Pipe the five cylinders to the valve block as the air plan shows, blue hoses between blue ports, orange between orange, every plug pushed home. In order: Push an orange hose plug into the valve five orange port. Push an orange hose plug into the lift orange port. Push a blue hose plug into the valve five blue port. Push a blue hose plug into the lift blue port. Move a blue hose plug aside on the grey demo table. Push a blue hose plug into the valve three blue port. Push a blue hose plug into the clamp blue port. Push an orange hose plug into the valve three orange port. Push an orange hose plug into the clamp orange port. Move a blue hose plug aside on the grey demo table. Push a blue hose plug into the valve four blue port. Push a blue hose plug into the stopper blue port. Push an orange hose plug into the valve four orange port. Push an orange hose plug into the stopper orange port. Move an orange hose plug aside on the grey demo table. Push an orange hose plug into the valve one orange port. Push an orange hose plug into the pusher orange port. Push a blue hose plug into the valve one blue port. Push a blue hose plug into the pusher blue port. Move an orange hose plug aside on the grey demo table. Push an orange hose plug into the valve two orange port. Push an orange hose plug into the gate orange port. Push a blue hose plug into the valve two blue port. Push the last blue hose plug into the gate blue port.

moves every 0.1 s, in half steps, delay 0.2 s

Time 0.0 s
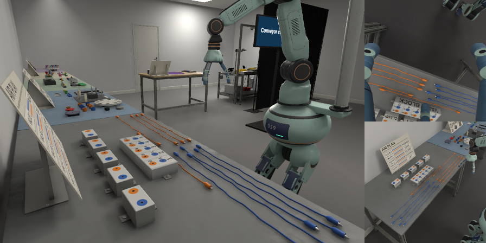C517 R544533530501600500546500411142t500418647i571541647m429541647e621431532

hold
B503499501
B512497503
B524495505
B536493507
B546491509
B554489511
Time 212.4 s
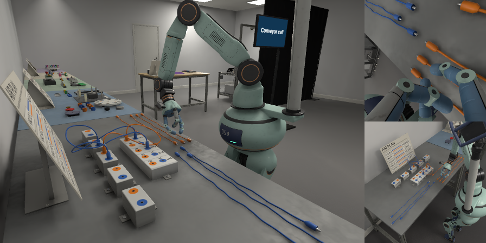C517 R500586488531574441466567566026t500529603i515509646m485509647e512458517

R522510468500504500500
R529512462500504500500
R527514464500504500500
R515520477
R505526492
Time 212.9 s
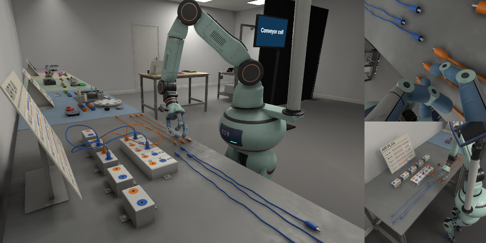C517 R505588482529574440467567567026t500528603i515509646m485509647e512458514

R500526500
R499524503
R500514500m499501500
R502508499i501503502m499504501
Ri502507503m498509502
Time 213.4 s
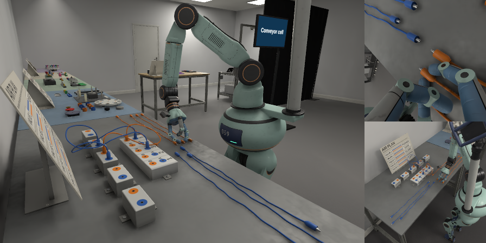C517 R506594480529574440468567567023t500528603i514505645m486505645e508462512

Ri503511504m497513503
Ri504515505m496517504
Ri505518505m495520504
Ri505520505m494522505
hold
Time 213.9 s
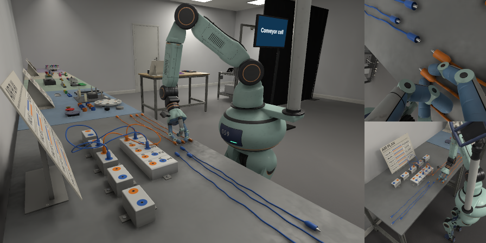C517 R506593480529574439468567567023t500528603i514506646m486507645e508462512

hold
Ri493496500m507495501
Ri481489489m519488488
hold
Ri484496491m516495490
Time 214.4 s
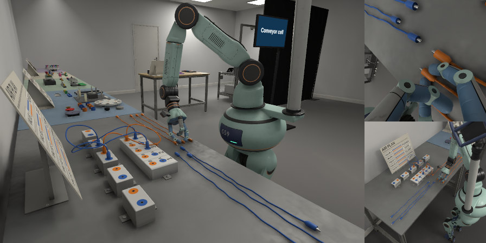C517 R506593480529574439468567567021t500529603i513505647m488505647e509462512

Ri485498493m514500494
Rm513502495
Rt500500499i485497492
hold
hold
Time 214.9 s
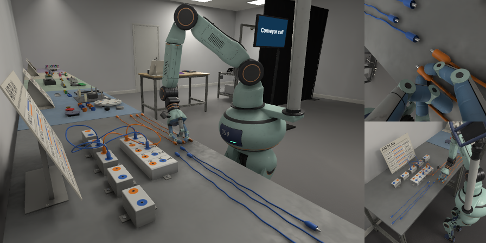C517 R506594480529574440468567567018t500528603i512501645m489499644e508463512

hold
Ri482496488m519497488
hold
hold
Rm517499490
Rm517500492
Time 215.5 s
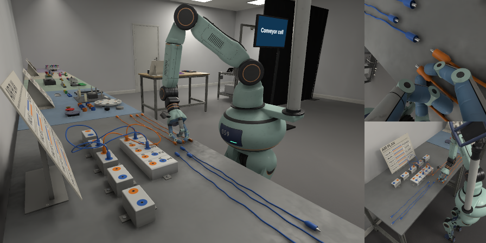C517 R506594480529574440468567567018t500528602i512500644m490497642e508463512

Ri481495489m516501492
hold
hold
hold
Ri481495487m519498487
Ri480495487m520498487
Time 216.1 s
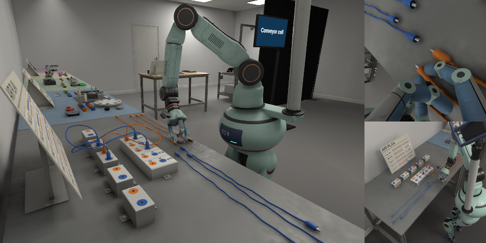C517 R506594480529574440468567567018t500528602i512500644m490496642e508463512

hold
Rm519500489
hold
Rm519501490
hold
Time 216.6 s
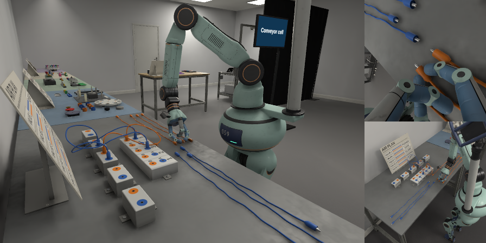C517 R506595480529574440468567567018t500528602i512500643m491494640e508463512

hold
hold
R500486500
R501472497
R510474486500498500500
R518482474500496500500
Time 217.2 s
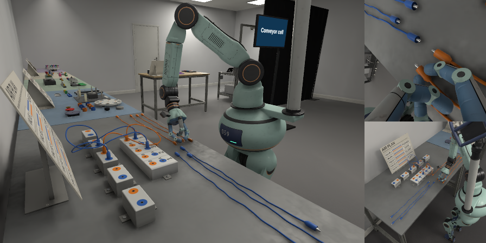C517 R506592480529574440468567567018t500528602i512500643m491494640e509462512

R521492469500492500500
R521498469500488500500
R521500469499484498500
R519502470499484498500
R512512481498490501500
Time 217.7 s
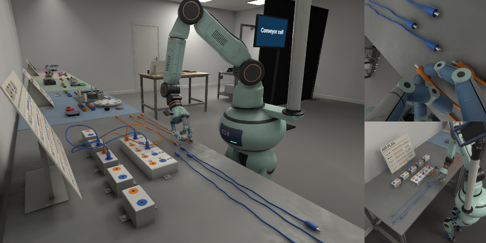C517 R511589472533575442463567565018t500528602i512500643m491494640e512458507

R504520494498496501500
R500516500
hold
hold
hold
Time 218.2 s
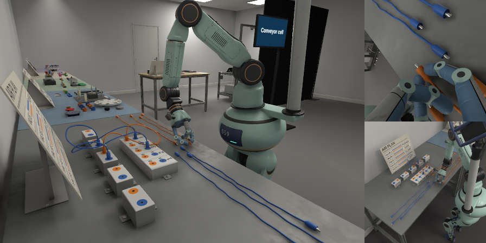C517 R513592469537574444459567562018t500528602i512500643m491494640e511461503

Ri510506498m487507502
Rm489506501
Ri510505498m489506499
Ri506505502m492507503
Ri498503504m500507505
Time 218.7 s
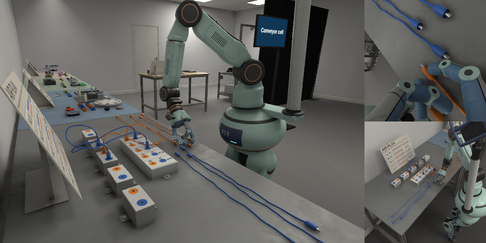C517 R513592469537574444459567562027t500528602i519504641m482499641e510461503

Rt500500499i494501503m505505504
Ri494501503m506503503
Rt500500501
Rt500500501m502501501
Rt500500501i499500501
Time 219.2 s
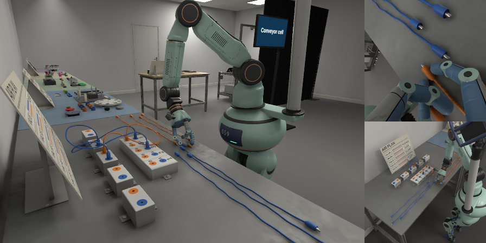C517 R513592469537574444459567562028t500528601i517508645m483507646e510461503

hold
Ri499500500
R500500500502502499500
R504502499502510499500
R506506498500518500500
R504510499500514500500
R502512499500506500500
